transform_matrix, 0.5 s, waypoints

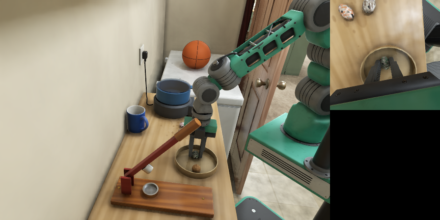R 270 367 20, 0 0 -100, -71 -70 0, 26. Camera -156 894 588, 66 -56 -50, -62 -78 6
matrix: 0.702 -0.712 0.002 0.270 -0.712 -0.702 -0.004 0.367 0.005 0.002 -1.000 0.020; gripper: 0.026

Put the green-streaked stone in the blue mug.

matrix: 0.702 -0.712 0.002 0.281 -0.712 -0.702 -0.004 0.370 0.004 0.001 -1.000 0.087; gripper: 0.019
